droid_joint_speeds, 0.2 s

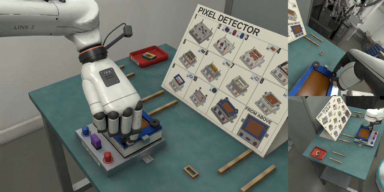R joints -2 -5 113 -67 103 84, 455 -123 95, 1 0 -100, -30 -95 0, 8, tips 23 47 176, 22 87 178, 10 64 89, -14 61 79, -31 60 72. Torso joints 355. Base. Camera 68 -517 611, 61 52 -59, 64 -77 -2

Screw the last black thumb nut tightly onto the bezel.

[0.05, 0.28, -0.30, -0.06, 0.55, 0.29, 1.00, 0.000, 0.000, 0.000, 0.000, 0.000, 0.000, 0.000, 0.000, 0.000, 0.000, 0.000, 0.000, 0.000, 0.000, 0.000, 0.000, 0.000, 0.000, 0.00]
